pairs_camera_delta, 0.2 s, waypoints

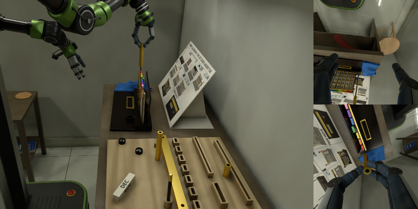R -66 -284 1249, -11 87 48, -98 -18 10, 5, tips 0 -11 144, 12 11 145, -12 11 145. L -367 -170 1302, 41 77 49, -15 -48 87, 126, tips 0 72 146, 12 -71 147, -12 -71 147. Base. Camera 1423, 7 -87 -48

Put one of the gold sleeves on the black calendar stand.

R: position x=-3 y=+37 z=+19 rotation rx=-0.1 ry=+0.0 rz=+0.1 grip=-5 thumb thumb_x=+0 thumb_y=+17 thumb_z=-8 index index_x=+0 index_y=-15 index_z=-7 middle middle_x=+0 middle_y=-14 middle_z=-6 | L: position x=+0 y=+0 z=+0 rotation rx=+0.1 ry=+0.0 rz=+0.0 grip=-1 thumb thumb_x=+0 thumb_y=+0 thumb_z=+0 index index_x=+0 index_y=+1 index_z=+0 middle middle_x=+0 middle_y=+0 middle_z=+1 | base forward=+0 left=+0 turn_left=+0.0
